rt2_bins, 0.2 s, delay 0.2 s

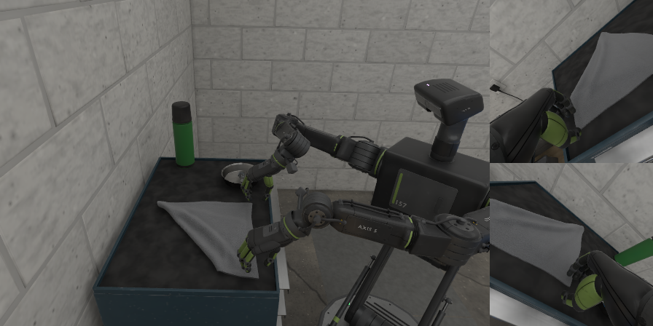R 393 -400 50, 3 -3 -100, 69 -73 4, 31, tips 15 24 124, 21 70 125, 4 70 125, -12 70 122, -27 71 110. L 592 -206 49, 7 -8 -99, -68 72 -11, 30, tips 15 -25 124, 21 -69 125, 4 -70 125, -13 -70 122, -27 -72 109. Camera 1040 188 673, -61 -62 -49, -72 70 2

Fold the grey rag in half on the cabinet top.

0 137 120 117 127 127 127 174 128 128 128 128 128 128 128 128 128 128 128 128 128 128 128 132 123 119 130 129 130 176 128 128 128 128 128 128 128 128 128 128 128 128 128 128 128
